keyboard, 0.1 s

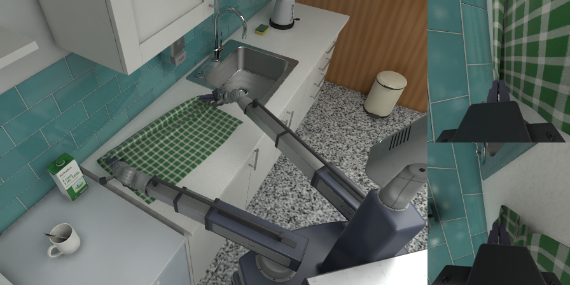R -60 1084 1312, -74 45 50, 28 88 -38, 2. L -465 1084 879, -59 45 68, 39 89 -25, 2. Camera 1123, 0 74 67, 100 0 0

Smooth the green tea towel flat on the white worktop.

R> d13 r5 s6 k2 q2 j2 x2 L> d13 r5 s6 i3 e2 l2 x2
